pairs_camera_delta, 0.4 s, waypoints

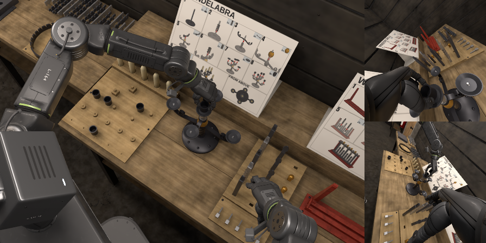R 184 206 871, -1 46 89, -18 -87 45, 81, tips 13 -10 103, 18 89 104, 3 89 105, -11 90 102, -24 88 86. L 71 -52 1116, -2 45 89, -96 -27 11, 12, tips 13 -23 104, 16 -59 106, 6 -37 54, -8 -33 49, -18 -33 44. Base. Camera 1190, 1 -46 -89

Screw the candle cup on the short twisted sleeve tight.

R: position x=+0 y=+0 z=+0 | L: position x=+0 y=+1 z=-2 rotation rx=-1.8 ry=+21.3 rz=+39.7 grip=-12 thumb thumb_x=+1 thumb_y=-5 thumb_z=-1 index index_x=-2 index_y=+7 index_z=-1 middle middle_x=+0 middle_y=+0 middle_z=+0 ring ring_x=+0 ring_y=-1 ring_z=-1 little little_x=+0 little_y=-1 little_z=-1 | base forward=+0 left=+0 turn_left=+0.0
